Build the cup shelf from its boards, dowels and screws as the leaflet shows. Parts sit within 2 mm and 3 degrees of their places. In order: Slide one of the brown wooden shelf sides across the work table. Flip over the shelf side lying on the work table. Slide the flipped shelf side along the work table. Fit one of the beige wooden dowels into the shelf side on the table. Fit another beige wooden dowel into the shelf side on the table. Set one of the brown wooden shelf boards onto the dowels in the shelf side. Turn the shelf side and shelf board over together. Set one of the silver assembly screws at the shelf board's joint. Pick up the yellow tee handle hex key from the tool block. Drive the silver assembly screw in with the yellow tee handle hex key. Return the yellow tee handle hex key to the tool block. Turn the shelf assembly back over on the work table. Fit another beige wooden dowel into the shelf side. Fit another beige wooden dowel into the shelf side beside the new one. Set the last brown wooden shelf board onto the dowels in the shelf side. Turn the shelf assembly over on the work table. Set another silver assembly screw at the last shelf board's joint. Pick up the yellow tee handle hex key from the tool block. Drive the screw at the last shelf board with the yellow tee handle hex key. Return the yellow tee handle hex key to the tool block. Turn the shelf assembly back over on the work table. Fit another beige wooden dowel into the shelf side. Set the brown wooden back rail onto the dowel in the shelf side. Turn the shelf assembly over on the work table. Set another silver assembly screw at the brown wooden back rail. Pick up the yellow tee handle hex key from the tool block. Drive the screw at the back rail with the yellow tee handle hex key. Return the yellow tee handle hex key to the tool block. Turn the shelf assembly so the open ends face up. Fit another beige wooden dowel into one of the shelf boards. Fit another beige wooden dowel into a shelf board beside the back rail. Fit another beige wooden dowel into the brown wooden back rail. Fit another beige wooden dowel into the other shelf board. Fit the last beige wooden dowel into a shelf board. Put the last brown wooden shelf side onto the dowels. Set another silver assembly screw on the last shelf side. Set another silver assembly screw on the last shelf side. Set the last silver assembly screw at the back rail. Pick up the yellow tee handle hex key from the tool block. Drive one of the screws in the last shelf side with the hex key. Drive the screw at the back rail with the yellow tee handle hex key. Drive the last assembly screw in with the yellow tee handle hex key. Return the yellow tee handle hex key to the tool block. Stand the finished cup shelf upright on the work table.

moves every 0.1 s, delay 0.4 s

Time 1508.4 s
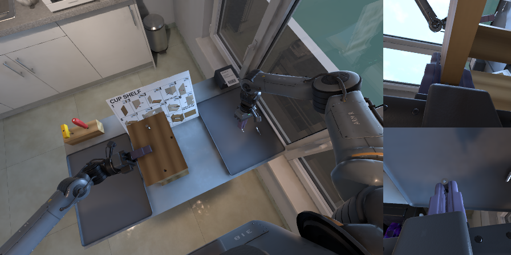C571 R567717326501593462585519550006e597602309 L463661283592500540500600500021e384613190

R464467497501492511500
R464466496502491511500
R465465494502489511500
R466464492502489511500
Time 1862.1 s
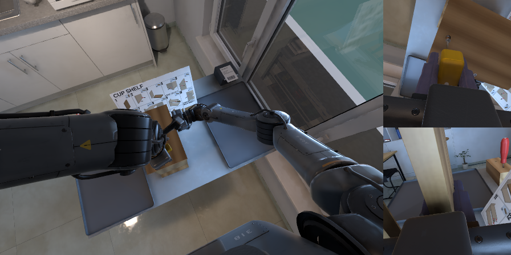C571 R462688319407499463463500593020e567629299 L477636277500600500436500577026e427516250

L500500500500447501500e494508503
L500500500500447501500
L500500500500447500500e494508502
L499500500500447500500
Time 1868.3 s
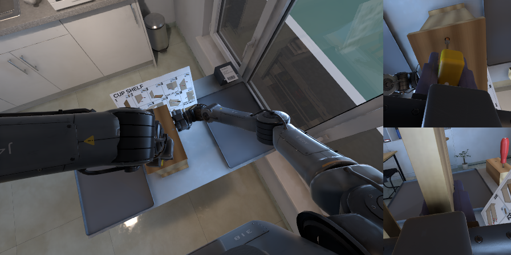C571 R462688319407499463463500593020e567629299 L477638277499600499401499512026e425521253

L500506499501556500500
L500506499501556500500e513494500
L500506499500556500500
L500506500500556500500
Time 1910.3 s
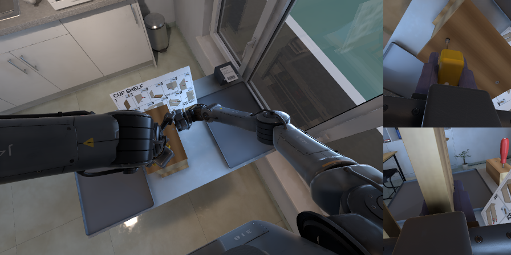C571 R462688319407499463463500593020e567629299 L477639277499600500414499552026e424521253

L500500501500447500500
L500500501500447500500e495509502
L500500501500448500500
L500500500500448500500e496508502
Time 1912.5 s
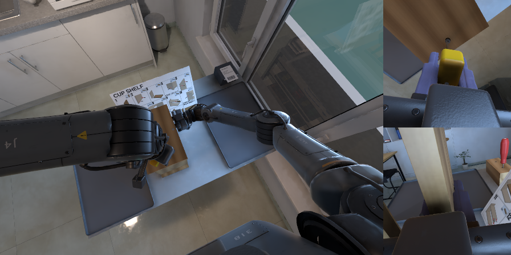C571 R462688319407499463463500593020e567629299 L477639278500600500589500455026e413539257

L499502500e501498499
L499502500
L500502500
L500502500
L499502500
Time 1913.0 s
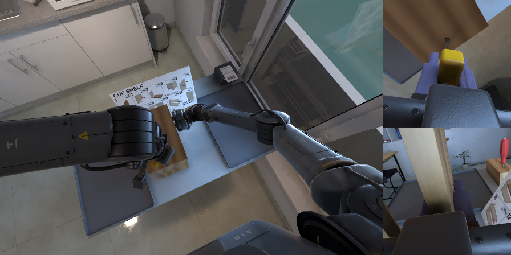C571 R462688319407499463463500593020e567629299 L477639277500600500589500455026e413539257

hold
hold
hold
L500504500
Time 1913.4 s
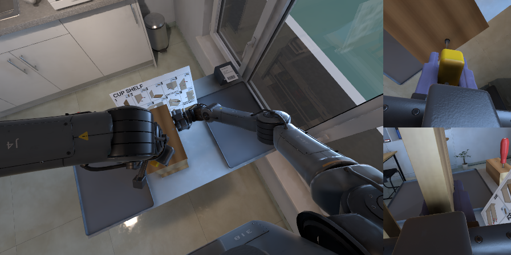C571 R462688319407499463463500593020e567629299 L477640278500600500589500455026e414538257

L500506500500503501500
L500506500500521500500
L500506500500540500500e504497501
L500507499500549500500
L500507499501550500500e506493501
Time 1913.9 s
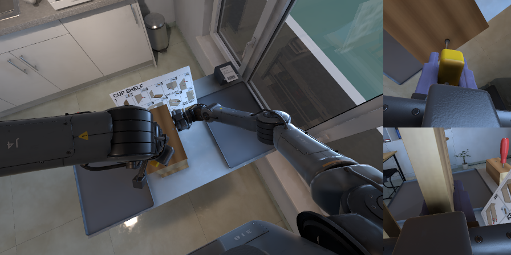C571 R462688319407499463463500593020e567628299 L477640278500600500589500455026e414539257

L500507499501540500500
L501506499501527501500
L501506499501522501500
L500506500501521500500
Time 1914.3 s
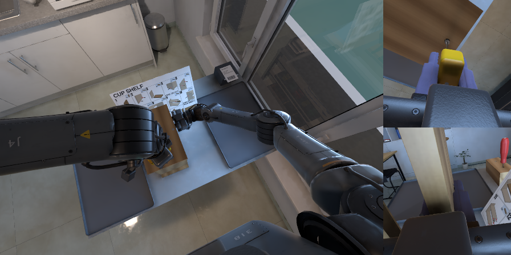C571 R462688319407499463463500593020e567629299 L477640278500600499559499420026e415537257

L500506500500520499500
L500506500501520500500
L501506499501521500500
L501506499501521500500e504497501
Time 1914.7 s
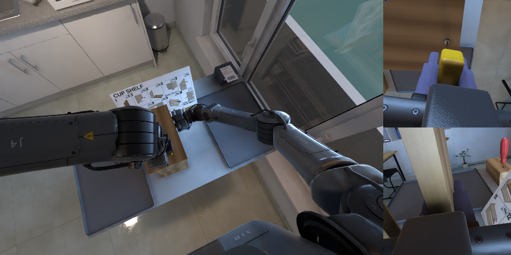C571 R462688319407499463463500593020e567629299 L477641278500600499521499402026e417535257

L501506499501520500500
L501506500501520500500
L500506500500521500500
L500506500500523500500
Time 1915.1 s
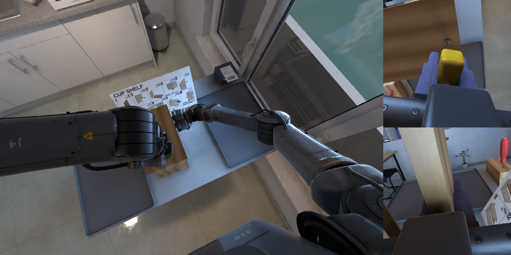C571 R462688319407499463463500593020e567629299 L477641278500600499496499400026e417534256

L501507499501535500500e505496501
L501507499501547499500
L501507499501552499500e507493500
L501507499501554499500
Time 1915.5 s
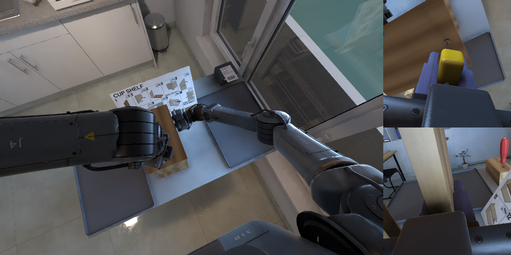C571 R462688319407499463463500593020e567629299 L477641278500600499471499404026e418532256

L501507498501554500500
L501507498500554500500e508494500
L501507499500554499500
L501507499500554499500e508494500
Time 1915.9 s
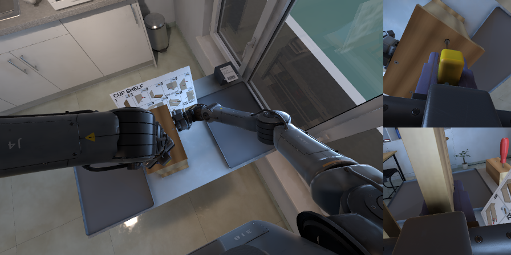C571 R462688319407499463463500593020e567628299 L477641278500600499423499437026e420529255

L501507499500554499500
L500507499500554499500
L500507499500554499500e510493501
L500507499500554500500
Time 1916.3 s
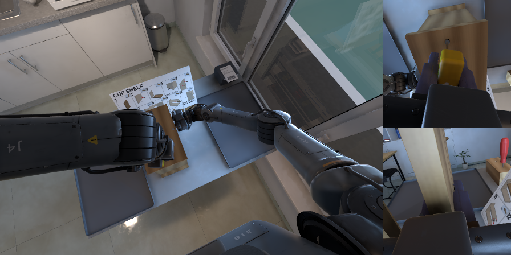C571 R462688319407499463463500593020e568629299 L477640277499600499400499508026e423525254

L500507499500553500500
L500507499500553500500e511495500
L500507499500554500500
L500507499500554500500e513494501
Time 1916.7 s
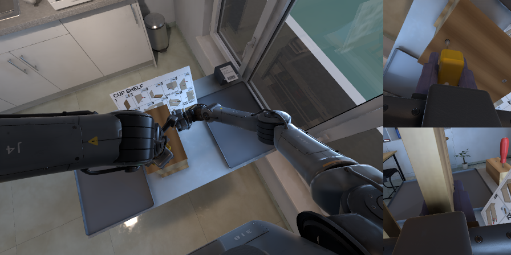C571 R462688319407499463463500593020e567628299 L477641277500600499433500575026e426521253

L500507499500554500500
L500507499500554500500
L500507499500554500500e514495500
L500507499500551500500
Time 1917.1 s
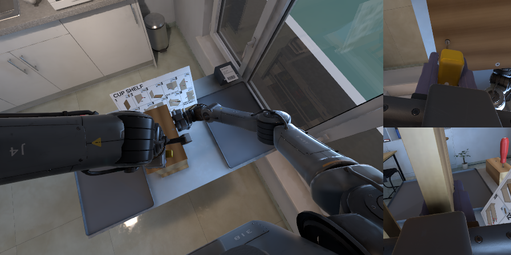C571 R462688319407499463463500593020e567629299 L477641277499600500503500600026e430517252

L500507499501533500500
L500507499501514500500
hold
hold
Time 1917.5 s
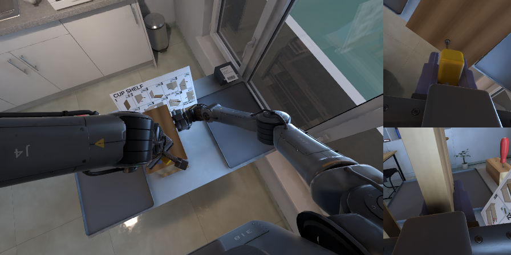C571 R462688319407499463463500593020e567629299 L476641278500600500571500570026e435514251

L500503499500501501500
L500499499500499501500
L500496499
L500495500500496500500
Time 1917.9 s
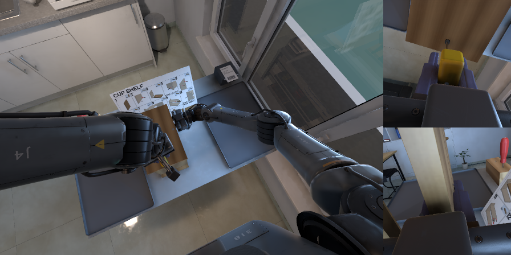C571 R462688319407499463463500593020e567628299 L476641278501600500587500550026e436512250

L500497500500477500500e496500500
L500498500500458500500
L501499500500449500500
L501500500500448500500e491508503
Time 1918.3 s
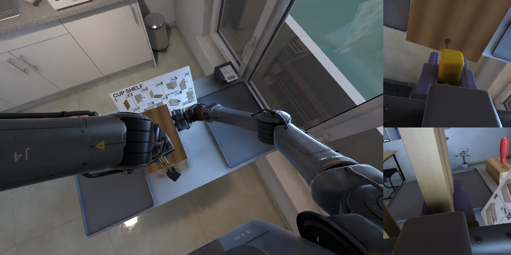C571 R462688319407499463463500593020e567628299 L476640277500600500586500551026e436512250

L501501500500448500500
L500500500500447500500
L500500499500447500500e491508503
L500500499500447500500
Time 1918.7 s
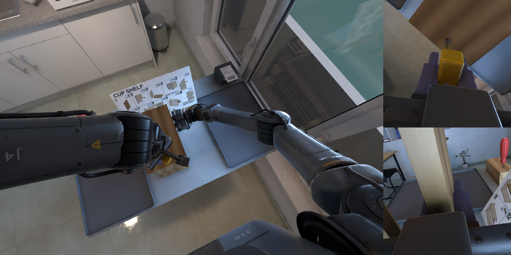C571 R462688319407499463463500593020e567628299 L477639277500600500547500588026e432514250

L501501499500448501500
L500500500500448501500e493509503
L500500500501447500500
L501500500501447500500e493508502
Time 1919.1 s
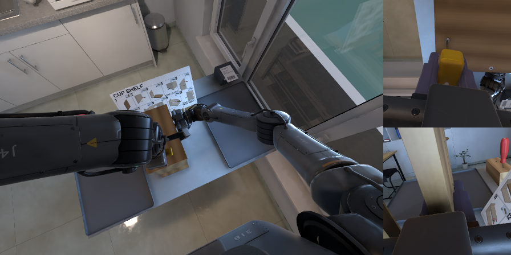C571 R462688319407499463463500593020e567628299 L477639277500600500468500595026e428517252

L501500500500448500500
L500500501500448500500
L500500501500447500500e494509503
L501500501500447500500
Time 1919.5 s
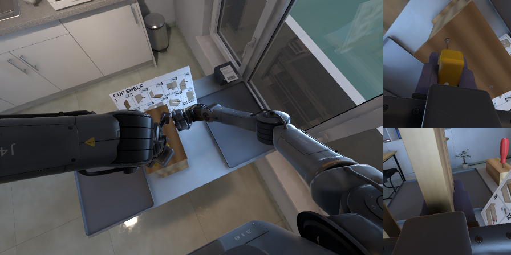C571 R462688319407499463463500593020e567629299 L477639277500600500409500542026e424522253

L500500500500447500500
L500500500500447500500e495508502
L501500500500448500500
L500500500500448500500
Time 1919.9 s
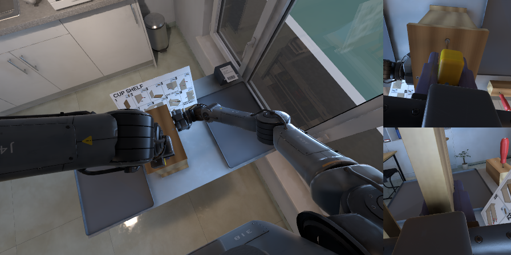C571 R462688319407499463463500593020e567629299 L477639277500600500407500463026e421526254

L500500500500447500500e495509502
L499500501500447500500
L499500501500447500500e496508501
L499500500500447500500
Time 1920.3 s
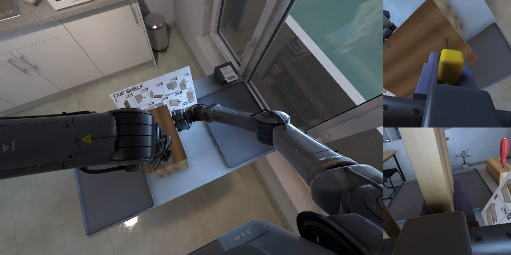C571 R462688319407499463463500593020e567629299 L477639277500600500463500407026e418530255

L500500500499448500500
L500500500500452500500e497508502
L500500500500470500500
L500500500500490500500
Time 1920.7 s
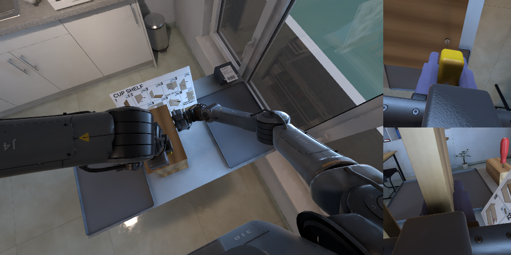C571 R462688319407499463463500593020e567629299 L477639278500600500542500409026e416534256

hold
L500499500500500500500
hold
hold
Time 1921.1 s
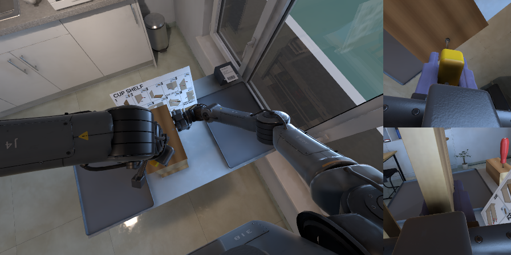C571 R462688319407499463463500593020e567629299 L477639278500600500589500454026e414538256

hold
hold
L500500499500498500500
L500501499500497500500
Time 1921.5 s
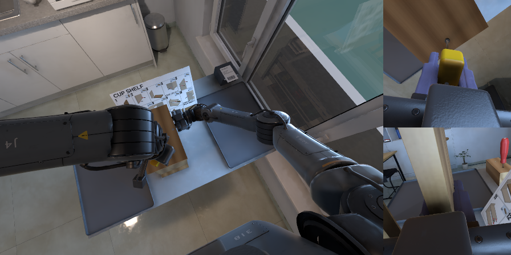C571 R462688319407499463463500593020e567629299 L477639278500600500590500456026e414538256

hold
L500502500
L500503500
L500504500
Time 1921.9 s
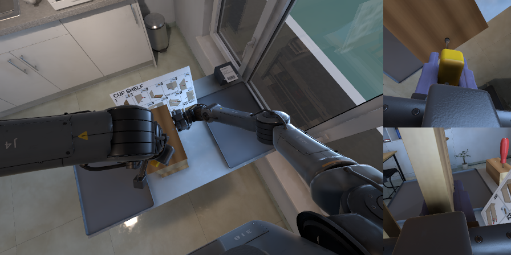C571 R462688319407499463463500593020e567629299 L477639277500600500590500457026e414538256

L499503500
L499504500
hold
hold
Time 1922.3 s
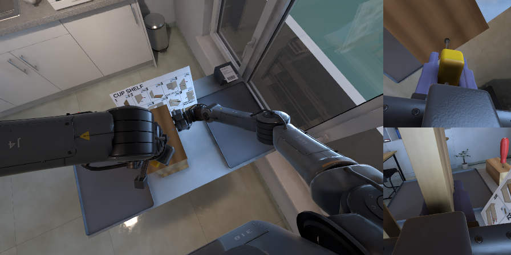C571 R462688319407499463463500593020e567629299 L477640277500600500591500458026e414538257

L500503499
L500505499500503501500
L500506499500521500500
L500506499500540500500e505495500
L500506499500549500500
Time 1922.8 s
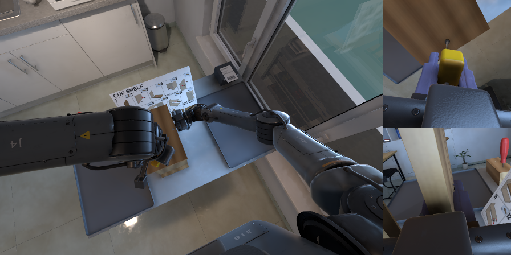C571 R462688319407499463463500593020e567629299 L477641278501600500591499458026e414539257

L500506499500551500500
L500506499500540500500e506495502
L500506499501528501500
L500506499501522501500
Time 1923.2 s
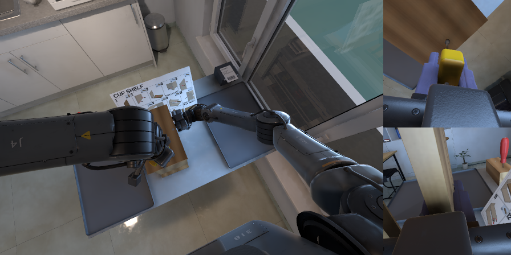C571 R462688319407499463463500593020e567629299 L477641278501600500575499434026e414538257

L500506499501521500500
L500506499500521500500
L500506499500520500500
L500506499501520500500
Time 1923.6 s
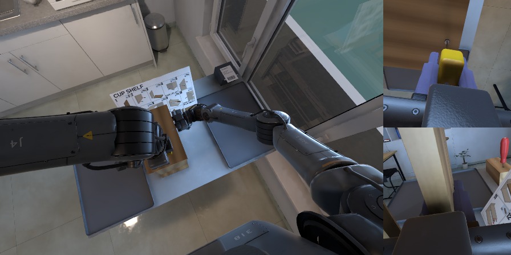C571 R462688319407499463463500593020e567629299 L477641278500600499530499405026e416535256

L500506499501521500500
L501506499500521501500e506497501
L501506499500521501500
L500506499501521500500
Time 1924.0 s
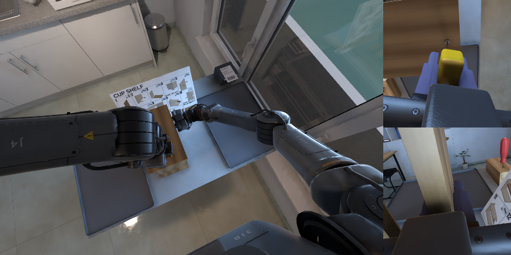C571 R462688319407499463463500593020e567629299 L477641278500600499506499400026e417534256

L500506499501523499500
L500506499500535500500e506496502
L501506499500548500500
L501507499500553500500e509492501
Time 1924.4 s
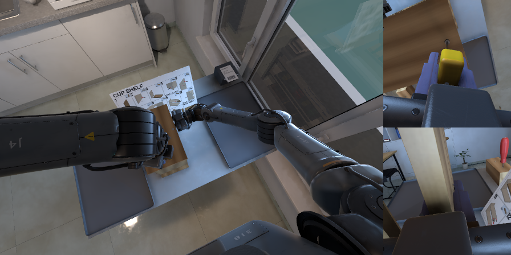C571 R462687319407499463463500593020e568628299 L477641278500600499480499402026e418532256

L501507499501554500500
L501507498501554499500
L501507498500554499500e508493501
L501507499500554500500
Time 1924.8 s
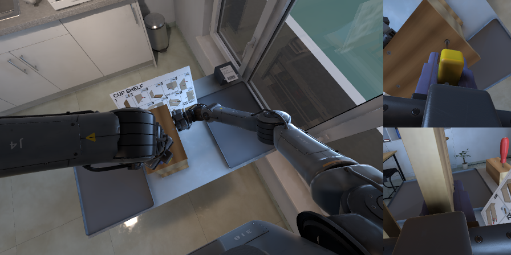C571 R462688319407499463463500593020e567628299 L477641278500600499438499421026e420530256

L501507499500554499500
L501507499500555499500e508494499
L501507498500555499500
L501506498500554499500
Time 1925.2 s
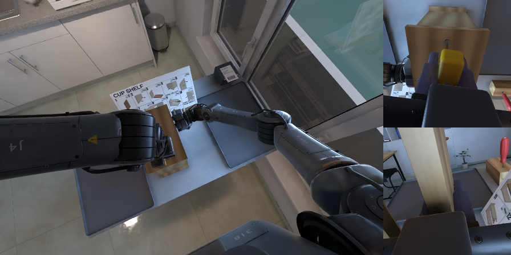C571 R462688319407499463463500593020e567628299 L477641277499600499401499485026e423525255

L501506499500554499500e510493501
L501506499500554500500
L501506499500555500500
L500506499500555499500e511494499
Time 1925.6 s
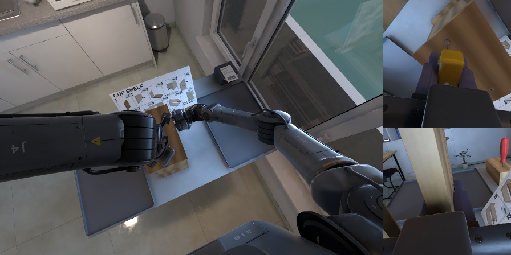C571 R462688319407499463463500593020e568628299 L477641277499600499418499558026e426521254

L500507499500554499500
L500507499500554500500
L501507499500555500500e515495501
L501507499500554500500
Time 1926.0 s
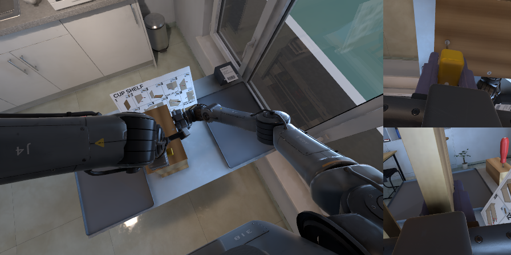C571 R462688319407499463463500593020e567629299 L477642277499600500481500598026e430518253

L501507499500551500500
L500507499500533500500
L500507498500514500500
hold
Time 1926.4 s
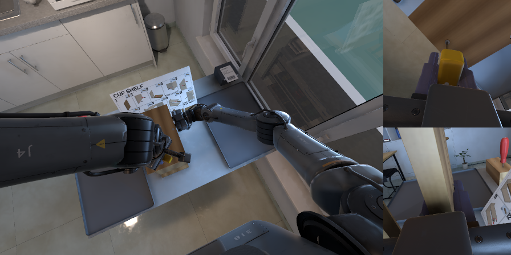C571 R462688319407499463463500593020e567629299 L477642277500600500554500584026e435514251

hold
L500503498500502500500
L500499498500500500500
L500496499
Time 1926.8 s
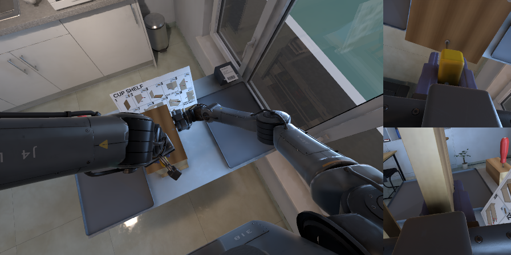C571 R462688319407499463463500593020e567629299 L477642277500600500585500553026e437512251

L500494499499497500500
L500497499499477500500e497500499
L500499499500457500500
L500500500500449500500
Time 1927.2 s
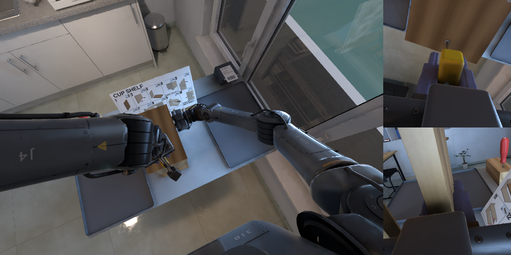C571 R462688319407499463463500593020e567629299 L476641277500600501585499553026e437512250

L500500500500448500500e490508504
L501500500500448500500
L501500500500447500500
L500500500500447500500e492509503
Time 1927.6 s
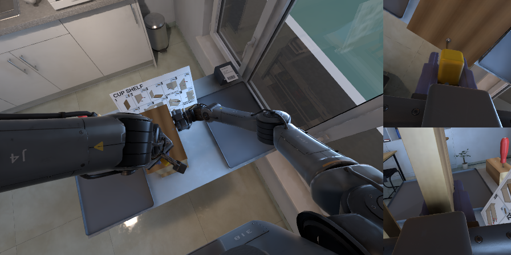C571 R462688319407499463463500593020e567628299 L476640277500600500562500579026e435512250

L500500500500447501500
L501500500500447501500
L501500500501448500500e492509503
L501500500501448500500
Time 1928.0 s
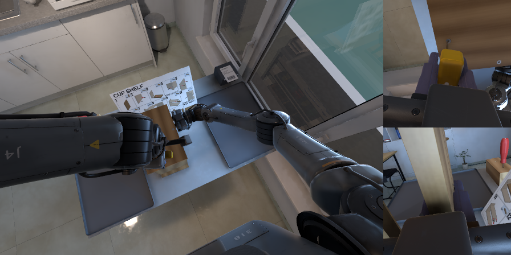C571 R462688319407499463463500593020e567629299 L477640277500600500486500599026e430517252

L500500500500447500500
L500500500500447500500e493509502
L500500500500448500500
L501501500500448500500e494509503
